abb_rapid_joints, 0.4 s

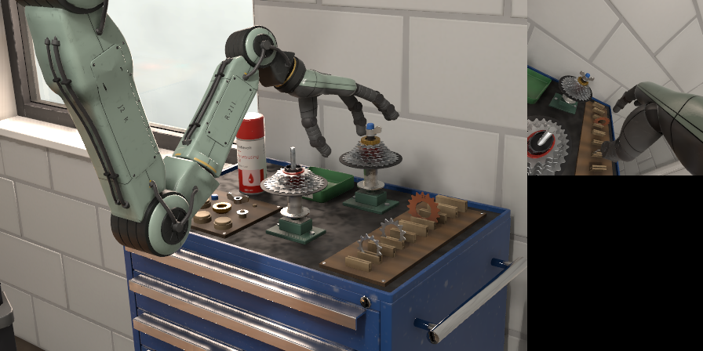R joints -25 11 125 -22 -87 13, 602 170 199, 26 -8 -96, 97 4 26, 95, tips 19 19 148, 27 106 150, 5 161 140, -19 155 133. Torso joints 820. Base. Camera -190 -1109 656, 42 85 -33, 89 -46 -5
MoveAbsJ [-25.4,11.1,124.6,-22.0,-87.4,12.8], vmax, fine, tool0;
g_MoveTo 94.9;
Set_thumb [19.2,19.2,148.3];
Set_index [27.0,105.8,150.3];
Set_middle [5.0,160.6,139.8];
Set_ring [-19.3,154.9,133.1];
Set_torso [819.9];
Set_base [0.0,0.0,0.0];

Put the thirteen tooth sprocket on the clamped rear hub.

MoveAbsJ [-23.5,11.4,122.2,-25.3,-88.1,27.0], vmax, fine, tool0;
g_MoveTo 94.7;
Set_thumb [19.2,19.4,148.3];
Set_index [26.9,106.0,150.3];
Set_middle [5.1,160.8,139.7];
Set_ring [-19.3,154.8,133.2];
